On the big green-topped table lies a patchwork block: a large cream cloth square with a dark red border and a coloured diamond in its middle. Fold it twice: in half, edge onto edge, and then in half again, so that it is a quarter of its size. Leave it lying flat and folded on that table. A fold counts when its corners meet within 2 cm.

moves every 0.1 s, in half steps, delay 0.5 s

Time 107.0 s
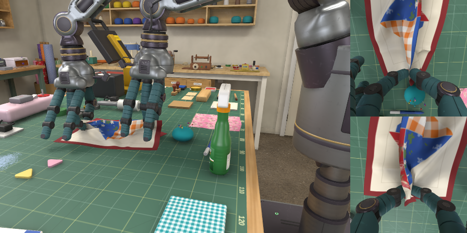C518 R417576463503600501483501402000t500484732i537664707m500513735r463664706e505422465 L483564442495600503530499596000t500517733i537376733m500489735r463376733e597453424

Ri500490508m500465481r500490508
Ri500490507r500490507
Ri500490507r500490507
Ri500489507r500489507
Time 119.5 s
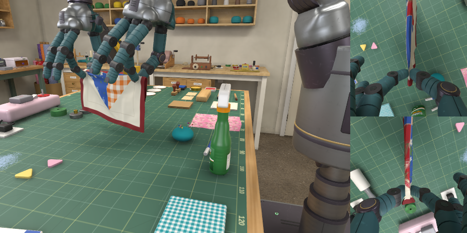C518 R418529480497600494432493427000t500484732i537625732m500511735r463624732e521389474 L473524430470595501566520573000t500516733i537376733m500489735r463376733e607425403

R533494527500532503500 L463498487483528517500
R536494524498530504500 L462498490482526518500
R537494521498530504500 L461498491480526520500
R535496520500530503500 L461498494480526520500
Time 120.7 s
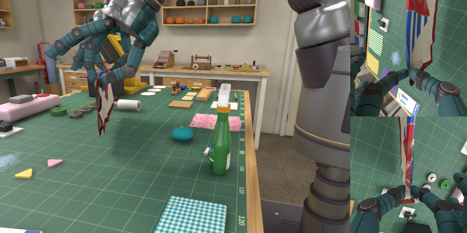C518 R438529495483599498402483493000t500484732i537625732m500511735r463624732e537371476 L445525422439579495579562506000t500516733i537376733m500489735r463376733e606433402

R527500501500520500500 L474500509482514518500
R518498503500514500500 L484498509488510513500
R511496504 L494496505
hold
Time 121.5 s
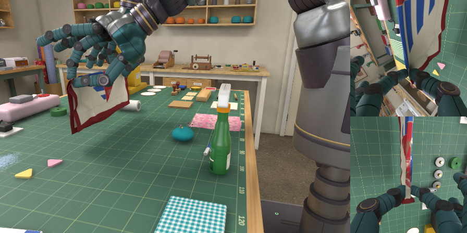C518 R449530496479598505406479526000t500484732i537625732m500511735r463624733e544365472 L430526425421561494560575471000t500516733i537376733m500489735r463376733e603436407

hold
hold
hold
hold
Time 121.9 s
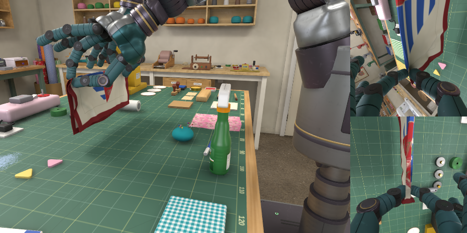C518 R449530496480598505406479525000t500484732i537625732m500511735r463624733e544365472 L430526425421561494560575471000t500516733i537376733m500489735r463376733e603436407

hold
hold
hold
hold
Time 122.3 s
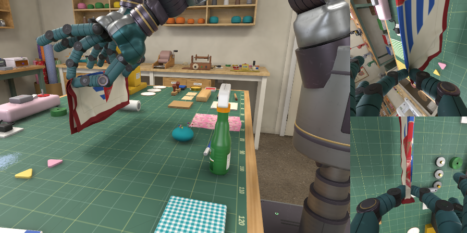C518 R449530496480598505405479525000t500484732i537625732m500511735r463624733e544365472 L430526425421561494560575471000t500516733i537376733m500489735r463376733e603436407

hold
hold
hold
hold
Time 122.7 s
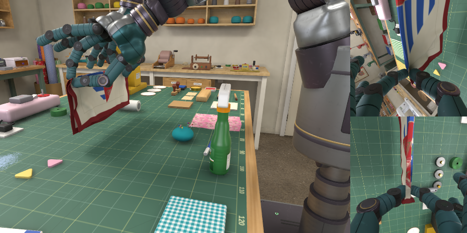C518 R449530496480598505405479525000t500484732i537625732m500511735r463624733e544365472 L430526425421561494560575471000t500516733i537376733m500489735r463376733e603436407

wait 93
R511508501 L513508500500500497500
R521522497 L523522496499500493500
R534540494 L533538493500500487500
R543548489 L542546491500500482500
R548552488 L546550489502500480500
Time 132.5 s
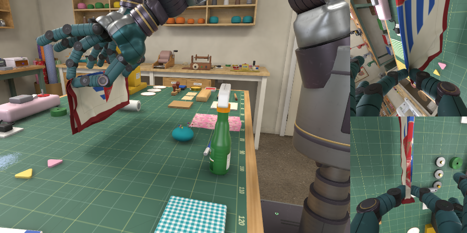C518 R449530496480598505405479525000t500484732i537625732m500511735r463624732e544365472 L430526425421561494560575471000t500516733i537376733m500489735r463376733e603436407

R549550490 L549550490500500479500
R552550490 L551550488500500479500
R552548490 L552548490502498477500e496540493
R552546490 L552548490502498477500
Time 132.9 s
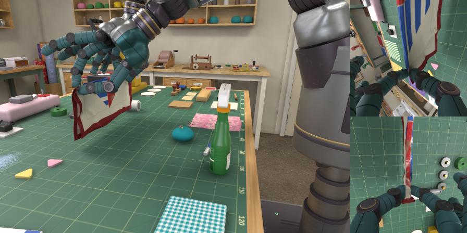C518 R455539494480598505405480525000t500484732i537625732m500511735r463624733e542367471 L436534423426567494566569471000t500516733i537376733m500489735r463376733e604438405

R552544490 L552550487500500479500
R551542488 L552548487500500479500
R549542490 L553548489500500479500
R548538491 L553546489502498480500
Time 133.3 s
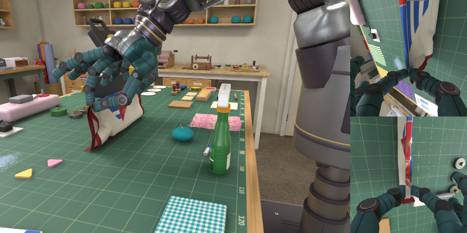C518 R465550491480598506406479525000t500484732i537625732m500511735r463624733e540369471 L447546420437578494576559472000t500516733i537376733m500489735r463376733e605441401

R546534489499500498500 L552542487500498482500
R543530489 L551536488501500483500
R542524491 L549534490501500483500
R538518492 L546528489501500483500e500528500
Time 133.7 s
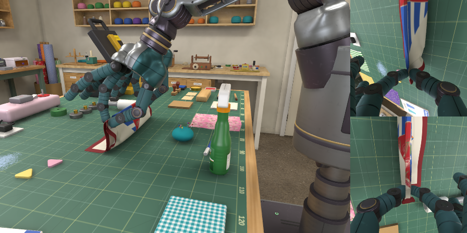C518 R475561489480598506406479525000t500484732i537625732m500511735r463624733e536372473 L458557417449586494583547472000t500516733i537376733m500489735r463376733e605445399

R536512493 L543522492501500486500e499526498
R527506495 L536514493501500489500e496524501
R520502499 L526508496499500490500
L513500500
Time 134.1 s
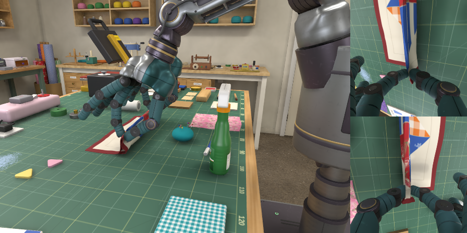C518 R484568486480598506406479525000t500484732i537625732m500511735r463624733e533375476 L468567414460591495589538473000t500516733i537376733m500489735r463376733e606448396

R504498502
hold
hold
hold
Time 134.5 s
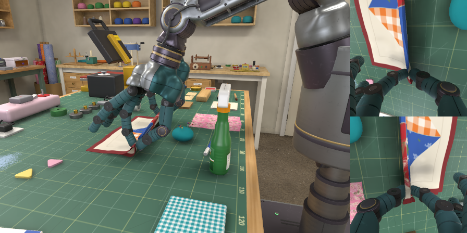C518 R490571485480598506406479525000t500484732i537625732m500511735r463624733e533376477 L475571412467594495591531473000t500516733i537376733m500489735r463376733e607450393

hold
hold
L501496502
hold
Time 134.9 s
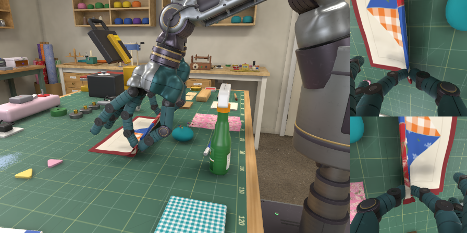C518 R490571485480598505405480525000t500484732i537625732m500511735r463624733e533376478 L476571412468595495592529473000t500516733i537376733m500489735r463376733e607450394

L501494502
hold
hold
hold
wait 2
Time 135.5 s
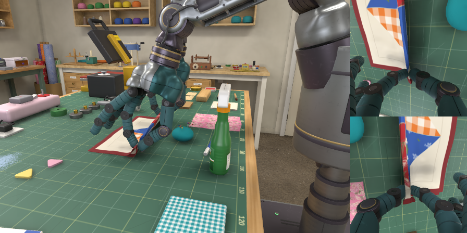C518 R490571485481598505405480525000t500484732i537625732m500511735r463624733e533376478 L475571412468595495592529473000t500516733i537376733m500489735r463376733e607450394

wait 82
Rt500520491i500504499m500470484r500504498 Lt500478489i500496498m500533483r500496498
Rt500505495i500518490m500489492r500519490 Lt500493494i500481490m500513491r500481490
Rt500488499i500522488m500512498r500529483 Lt500509498i500469481m500491498r500469481
Rt500481500i500527483m500520500r500525484 Lt500515499i500471482m500482499r500471482
Rt500479502i500525482m500524502r500520485 Lt500517501i500479485m500480501r500479485
Rt500487502m500514502r500514488 Lt500511501i500487490m500487501r500487490
Rt500495500m500504500r500510492 Lt500504501m500496501
Rm500499500
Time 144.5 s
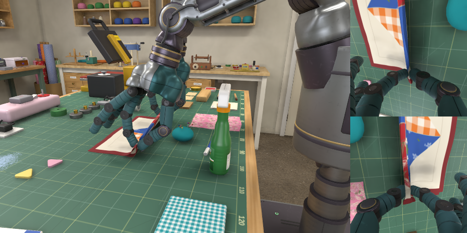C518 R490571485480598506405480525000t500484731i537634727m500512734r463635727e533376478 L475571412468595495592529473000t500516732i537365727m500488734r463365727e607450395

R507494499t500498500m500502500 L506494500t500504500m500497500
R516490497 L511486501
R521480497499500498500 L514472498t500503500
R521466497498500494500 L517458499502500499500
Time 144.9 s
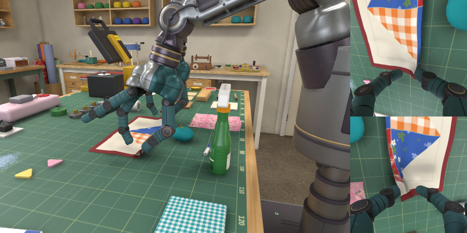C518 R490571485480598506405480525040t500465732i537662708m500533735r463661709e533376478 L475571412468595495592529473033t500532732i537338709m500470734r463338709e607450394

R514456498497500490500 L513448500502500496500
R501448502497500484500 L506444500
R491452505497500484500 L498450501500500494500
R488462505497502487500 L497462503
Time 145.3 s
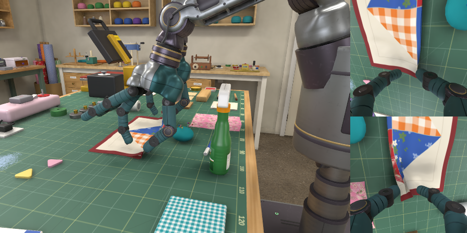C518 R492570484481598505405480525042t500464732i537663707m500534735r463664706e535374478 L476569412468595495592530473038t500535732i537336707m500468734r463336707e608447393

R494478505 L500478506
R498488504502500496500 L501488504
R501494502
hold
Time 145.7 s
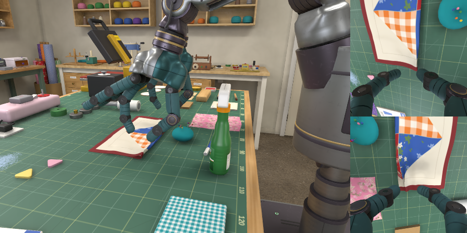C518 R494560483488599503404488526043t500463732i537664707m500535735r463664707e541368472 L478559411469595496592529473039t500535732i537336707m500467734r463336707e609441392

hold
hold
R492500488m500499500
R481504474499500498500 L503496500
